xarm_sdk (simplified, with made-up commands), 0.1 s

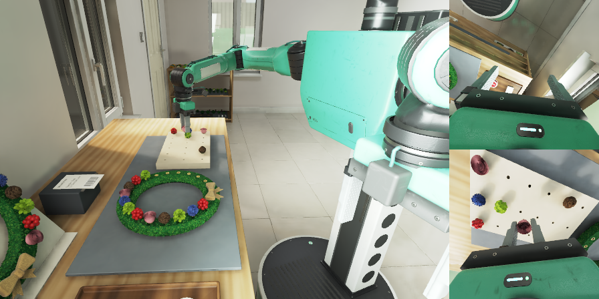R 474 -456 105, 0 0 -100, -21 98 0, 29. L 416 400 253, 0 0 -100, 0 100 0, 110. Base. Camera 677 544 485, -32 -84 -43, -94 35 1
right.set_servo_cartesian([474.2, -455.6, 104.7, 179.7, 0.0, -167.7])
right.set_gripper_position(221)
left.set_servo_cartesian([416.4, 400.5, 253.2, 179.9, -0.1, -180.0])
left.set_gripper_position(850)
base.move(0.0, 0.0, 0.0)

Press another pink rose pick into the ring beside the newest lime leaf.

right.set_servo_cartesian([496.1, -421.3, 115.8, 179.8, -0.1, -167.6])
right.set_gripper_position(0)
left.set_servo_cartesian([416.8, 400.7, 252.9, 180.0, -0.1, -180.0])
base.move(0.2, 0.0, 0.0)
